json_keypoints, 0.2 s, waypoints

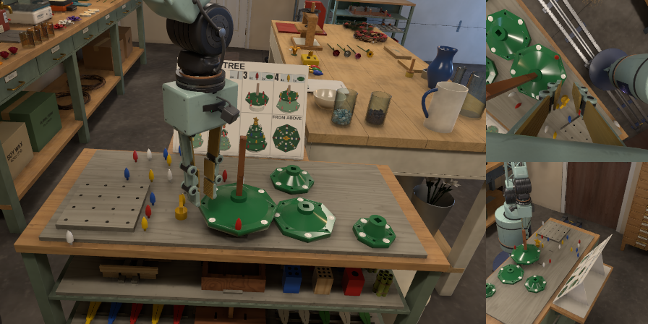R 372 -333 135, -1 -2 -100, -68 73 -1, 31. Camera -282 -390 613, 85 -3 -52, 0 -100 6
{"arm": {"points": [373.2, -330.6, 255.0, 389.5, -351.5, 135.2, 354.9, -314.2, 134.8]}}

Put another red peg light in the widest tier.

{"arm": {"points": [390.0, -286.6, 256.0, 411.3, -296.7, 136.0, 367.8, -276.8, 136.1]}}
